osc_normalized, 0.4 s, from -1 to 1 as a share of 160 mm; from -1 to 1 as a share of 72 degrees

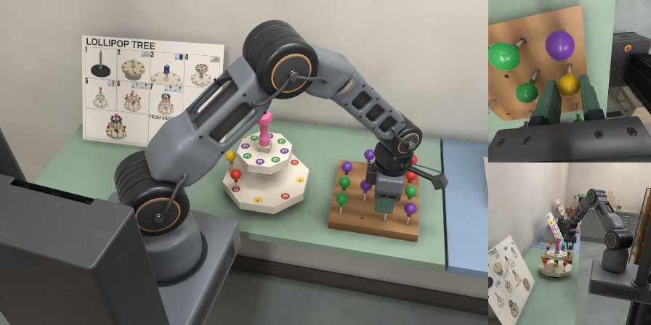R 367 -376 83, -4 0 -100, -99 -10 4, 28. Base. Camera -426 -391 894, 68 30 -67, 35 -94 -6

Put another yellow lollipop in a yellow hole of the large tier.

[0.000, 0.000, 0.037, 0.000, 0.000, 0.000, 0.58, 0.000, 0.000, 0.000]
